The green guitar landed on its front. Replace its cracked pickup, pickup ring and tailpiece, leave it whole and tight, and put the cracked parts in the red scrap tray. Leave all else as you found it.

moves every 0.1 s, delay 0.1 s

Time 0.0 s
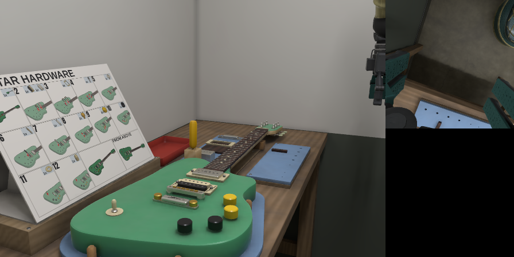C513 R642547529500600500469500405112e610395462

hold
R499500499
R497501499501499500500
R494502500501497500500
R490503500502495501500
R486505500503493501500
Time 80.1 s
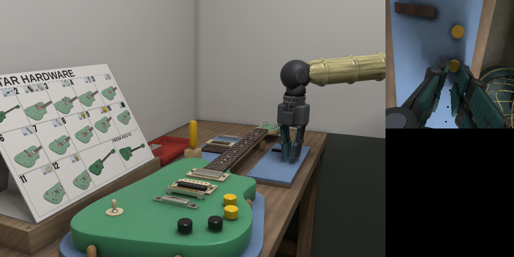C513 R575584518500600500582500443016e694517531

hold
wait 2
R500500500
R500502499
R499503499
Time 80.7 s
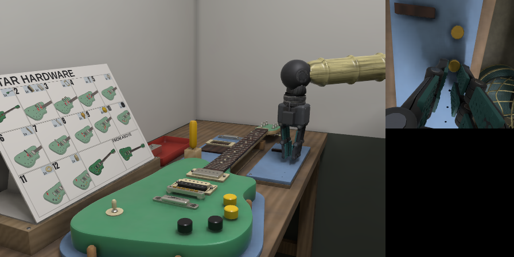C513 R575584518500600500582500443016e694517531

R499503499
R500502499
hold
hold
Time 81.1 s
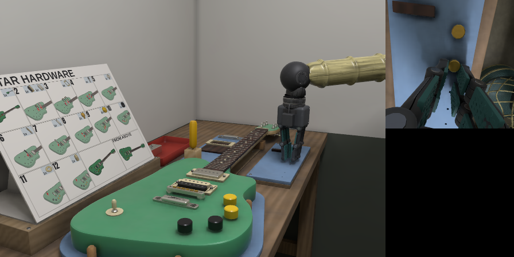C513 R575585518500600500582500443016e694517531

hold
R499499499500500500514
R499499499500500500512
R500499500
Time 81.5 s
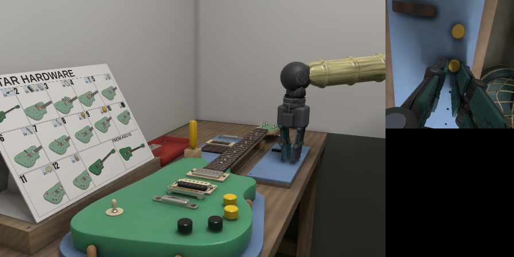C513 R575585518500600500582500443028e694517531

hold
hold
hold
R500489499
R500479499
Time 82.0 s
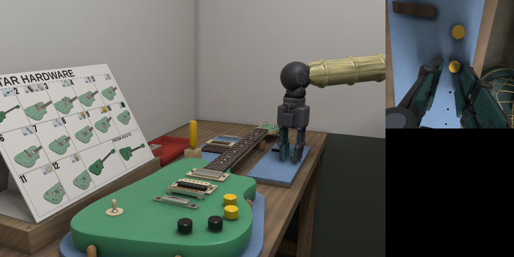C513 R575584518500600500582500443028e694517531

R499470499
R496466497500501500500
R488472487500505500500
R478481474500508500500
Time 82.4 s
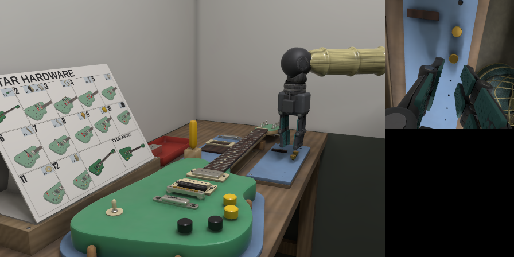C513 R574572517499600500581500441028e692514531

R469491463501512500500
R463497456500515500500
R459499453500518500500
R456499453500520500505e438454497
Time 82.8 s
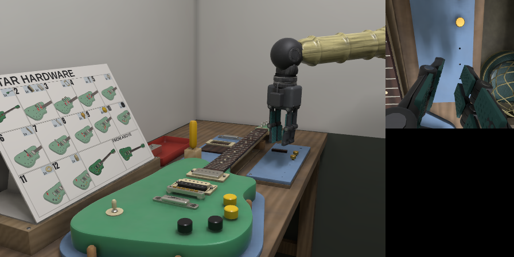C513 R560568500500600500568500427028e671492532

R456498453499522501500
R458497454499523501500
R459496455499524501497e440467486
R458496454499524501500e440473483
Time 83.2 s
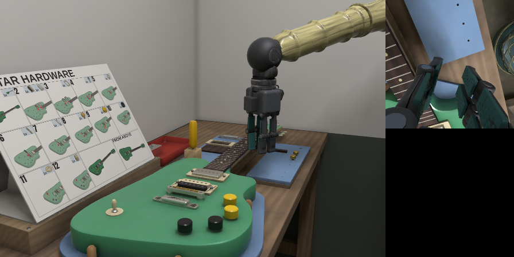C513 R542567480500600501540501408033e643475527

R459498454499524501500e442476480
R459500455500524501500e442479477
R458499455500524501500e442481474
R457498454499523501500e443483470
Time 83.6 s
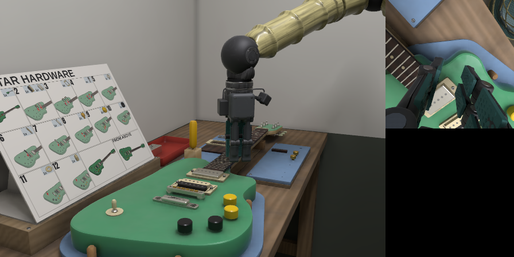C513 R525567459500600501505501400030e617465515

R458498454499522501504e447485468
R459498455500520501500e449488467
R460498456500518501500e451491466
R461499458499515501500e456494467
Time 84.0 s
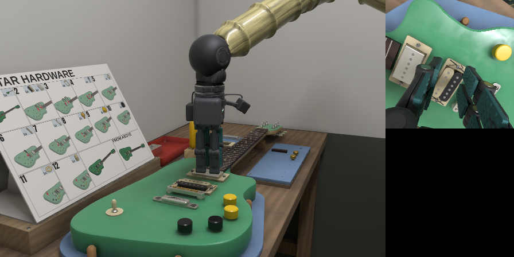C513 R507566439501600501474501404034e594459500

R468505465499512501500e463499472
R476510473500508501500e471503478
R486512484500504501503
R494512493
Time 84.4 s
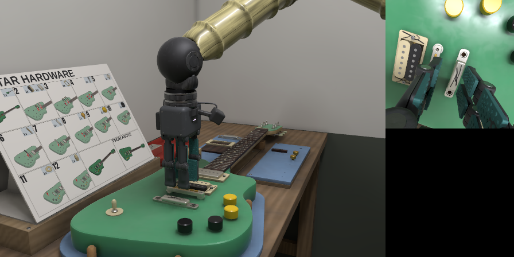C513 R495569425501600501459501409034e581459489

R498507499499501501495
R500502500
hold
hold
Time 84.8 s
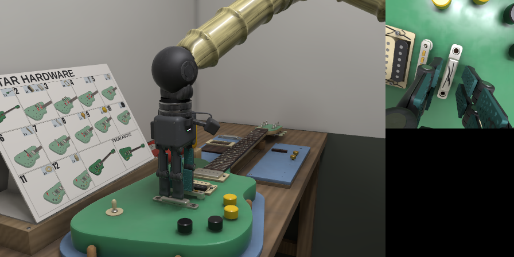C513 R494571424500600500458500409032e580460489

hold
hold
R499505500500499500500
R498511500
R497512500
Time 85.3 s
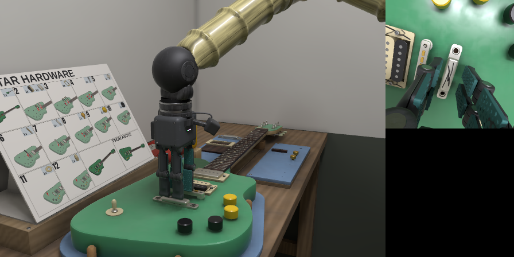C513 R494573424500600500459500409032e579461489

R497509500
R499505500
R500502500
R500501500
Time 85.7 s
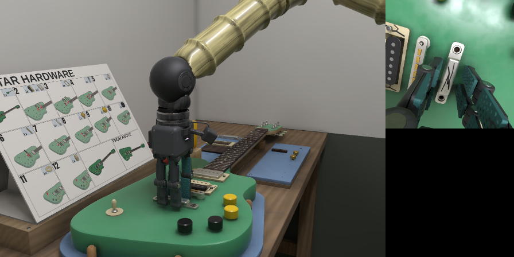C513 R493576424500600500459500409032e578462488

R500500500500500500478
hold
hold
hold
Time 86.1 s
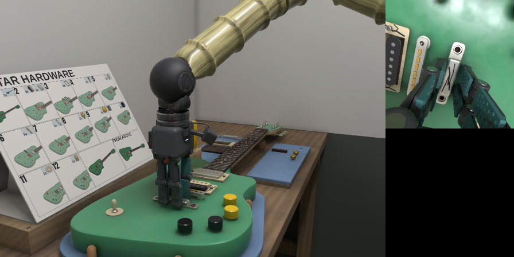C513 R493576425500600500459500409018e578462488

R500500499
R500499499e501502502
R500498500e501502502
Re501500501
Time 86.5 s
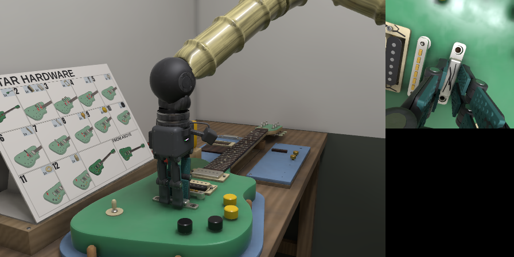C513 R493576425500600500459500409017e578463489

R500498500
hold
hold
R500490501
R500480504e508493503
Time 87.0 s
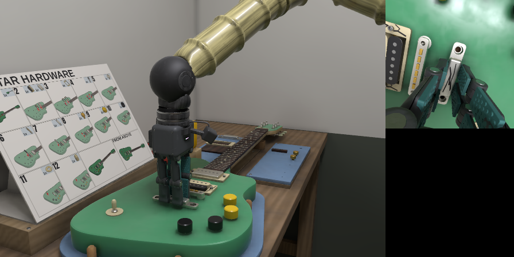C513 R493576425500600500459500409017e579462489

R499473518e515493510
R498473536e522495516
R498475551500500500500e527499521
R499478560e529502523
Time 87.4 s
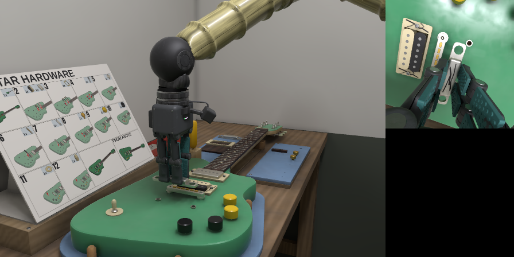C513 R492565436500600500459500409017e588460496

R498482562e527505522
R497485562e523506519
R497486561e520506516
R498485560e519505514
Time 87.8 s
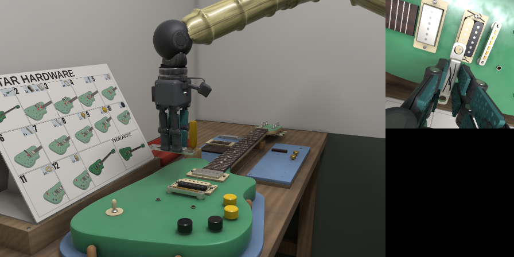C513 R490557463500600499459499409017e599462505

R498485561501501500500e516506512
R496485562e513507510
R496490562e509509509
R496496562e505511508
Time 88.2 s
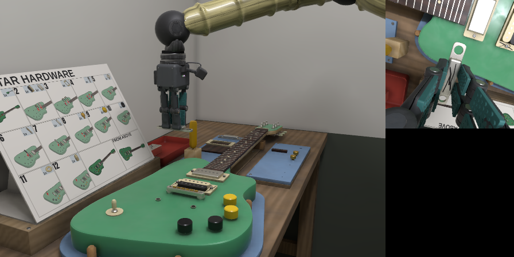C513 R489551490500600499458499409017e605466510

R495498562e502512506
R495499562e498513505
R497499563e497513504
R498499564e495514503
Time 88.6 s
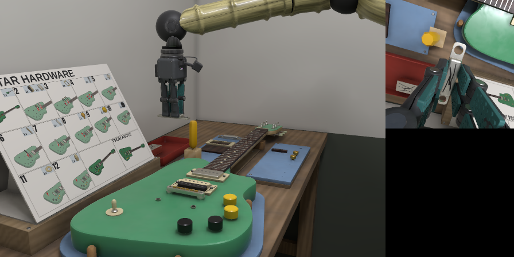C513 R486550518500600499458499409017e604472513

R498504563e491516501
R497511560e485519499
R496522557502501500500e481525498
R495530554e477531496
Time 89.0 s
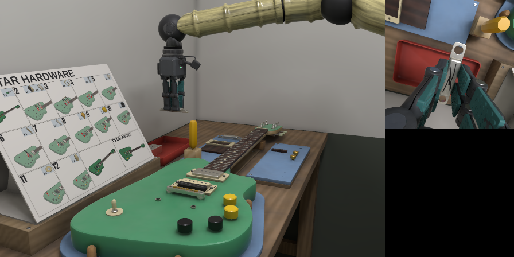C513 R485553546500600499458499409017e598481513

R495536549
R495538542
R497537526
R499535511
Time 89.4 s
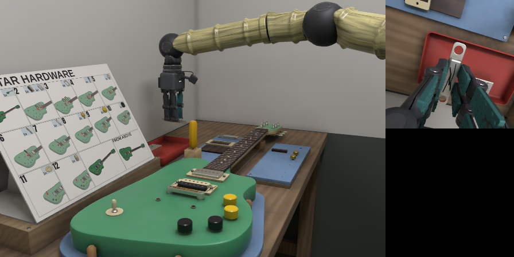C513 R483569566501600499457500410017e587496509

R500526502
R499516499
R499508498
hold
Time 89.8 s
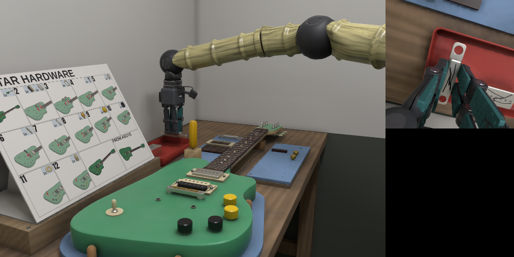C513 R483579568500600501457501410017e586500509

hold
hold
hold
R500505499
R500512499500499500500
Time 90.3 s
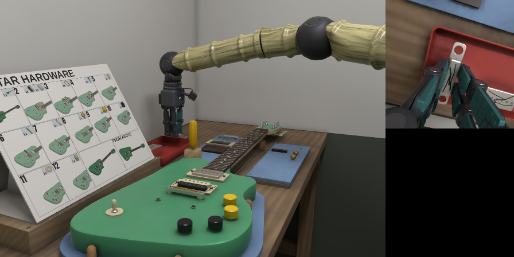C513 R483580568500600501457501410017e586501509

R500517500
R501519500e500514502
R501515500e501512502
R501509500e500506501
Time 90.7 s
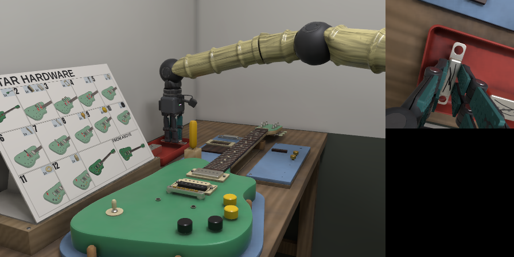C513 R483588568500600500458501409017e585506509

R500504500
R500501499500500500515
R500500499500500500512
hold
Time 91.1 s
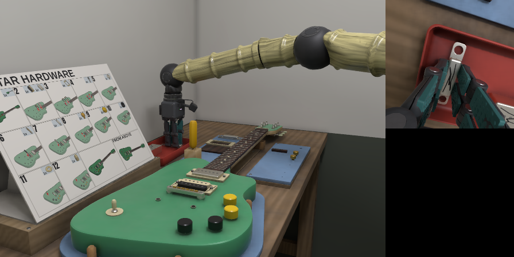C513 R483590568500600500458500409030e585507509

hold
hold
hold
hold
R501488500
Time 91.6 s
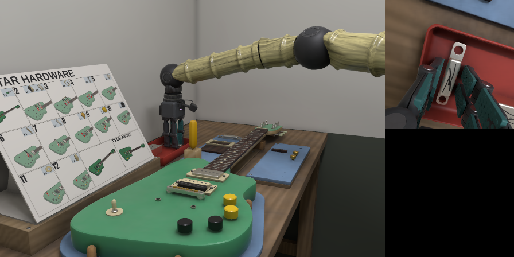C513 R483590568500600500458500409030e585507509

R501476500
R500463498
R501459497
R510463501
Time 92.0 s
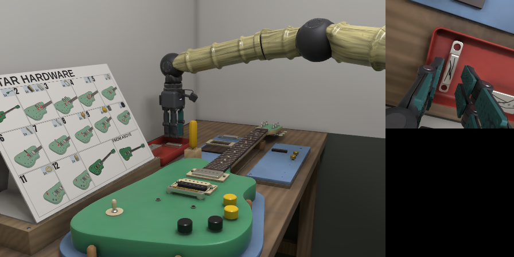C513 R483576568500600501458501409030e587499510

R522472507500500500505
R540483516e542485522
R554491523
R560497526
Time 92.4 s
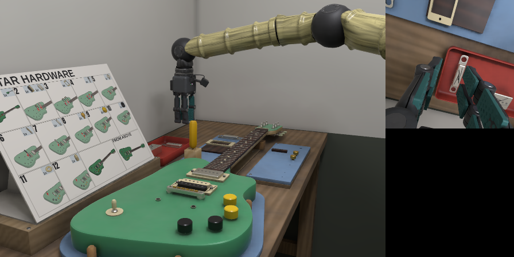C513 R499568575500600501458501409035e604491519

R559499524
R557500523
R554502522e548503515
R545508518499500500503e538508512
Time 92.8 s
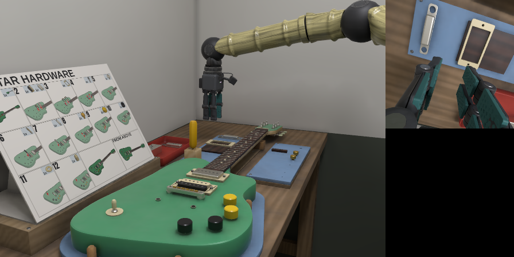C513 R524568586500600501458501409035e627489527

R533515514e526510508
R518524507500500499497
R508528501
R502523498
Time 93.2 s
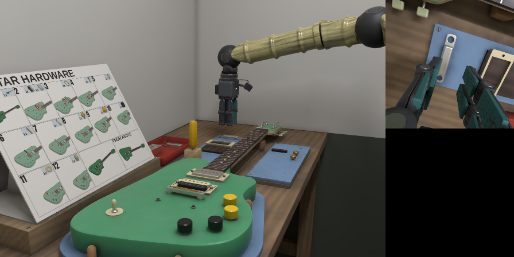C513 R534579591500600500458500409034e634494530

R500513496
R499504495
hold
hold
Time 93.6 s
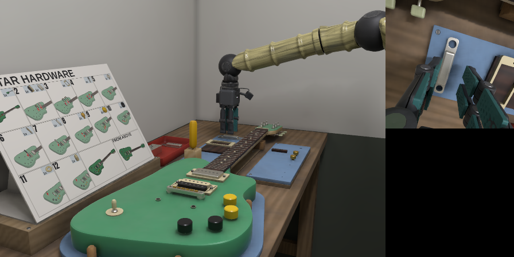C513 R534583591500600500458500409034e634494530

hold
hold
R499499496
R499499495
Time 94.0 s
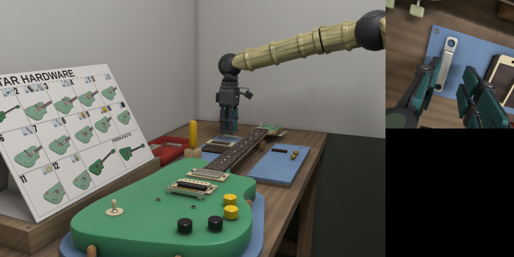C513 R534582590500600500458500409034e634493530

hold
hold
hold
hold
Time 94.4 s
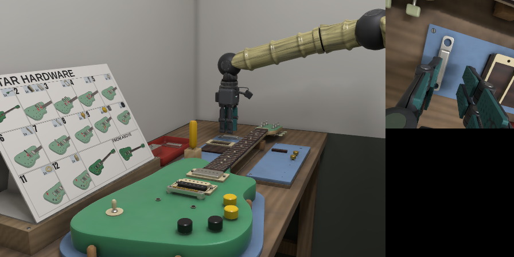C513 R533582589500600500458500409034e634493530

R505508505
R508515510500499500500
R507518509
R504515505
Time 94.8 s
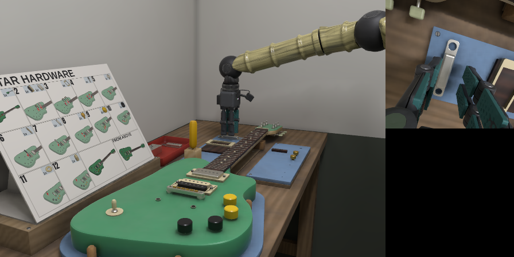C513 R535586592500600500459500409034e633496530

R502509502
hold
hold
hold
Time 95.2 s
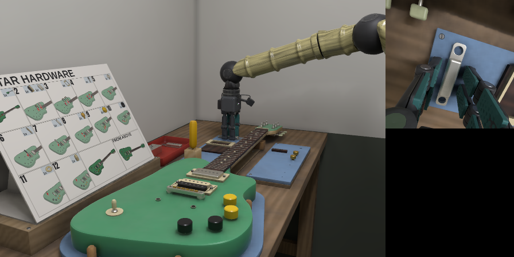C513 R536589593500600500459500409034e633497530

R499498497
R499498496500500500476
hold
hold
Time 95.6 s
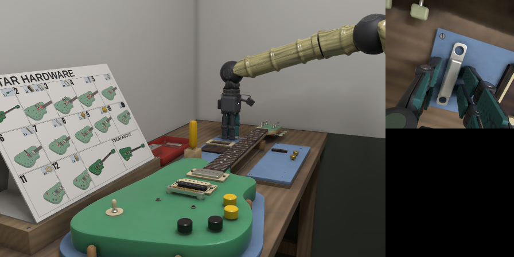C513 R536589593500600500459500409020e634496530

hold
hold
R500497498
R500496498
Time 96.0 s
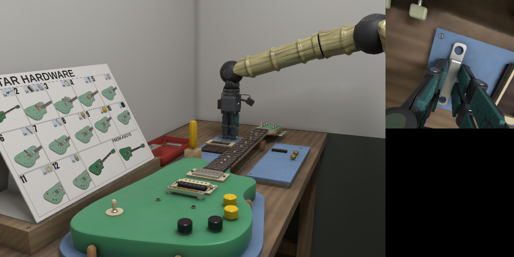C513 R536589593500600500459500409017e634496530

R500497498
hold
hold
hold
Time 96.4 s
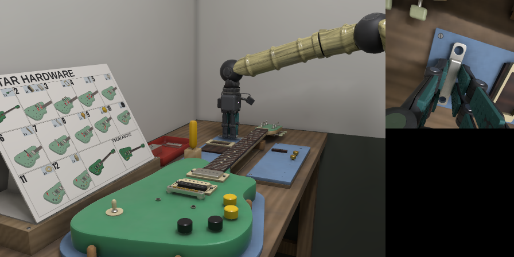C513 R536588592500600500459500409017e634496530

hold
hold
R502501501
R502502502
